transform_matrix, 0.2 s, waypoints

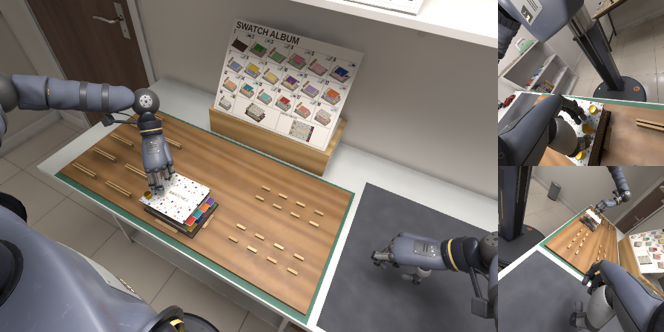R 465 -433 115, 0 0 -100, 0 100 0, 17, tips 17 24 107, 17 69 107, 6 43 74, -10 40 66, -21 39 60. L 410 212 97, -3 -2 -100, 71 71 -4, 26, tips 15 -26 124, 24 -68 125, 6 -67 126, -10 -40 66, -21 -39 60. Base. Camera 92 -241 748, 58 29 -76, 48 -87 3
right matrix: -1.000 -0.002 -0.001 0.465 -0.002 1.000 0.002 -0.433 0.001 0.002 -1.000 0.115; gripper: 0.017; thumb: 0.017 0.024 0.107; index: 0.017 0.069 0.107; middle: 0.006 0.043 0.074; ring: -0.010 0.040 0.066; little: -0.021 0.039 0.060
left matrix: -0.706 0.707 -0.027 0.410 0.708 0.706 -0.024 0.212 0.002 -0.036 -0.999 0.097; gripper: 0.026; thumb: 0.015 -0.026 0.124; index: 0.024 -0.068 0.125; middle: 0.006 -0.067 0.126; ring: -0.010 -0.040 0.066; little: -0.021 -0.039 0.060
base: 0.000 0.000 0.000

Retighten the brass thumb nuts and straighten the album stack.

right matrix: -1.000 -0.002 -0.001 0.465 -0.002 1.000 0.003 -0.434 0.001 0.003 -1.000 0.115; thumb: 0.017 0.023 0.107; ring: -0.010 0.040 0.065; little: -0.021 0.039 0.059
left matrix: -0.705 0.709 -0.025 0.410 0.710 0.704 -0.025 0.211 0.000 -0.036 -0.999 0.089; index: 0.024 -0.068 0.126
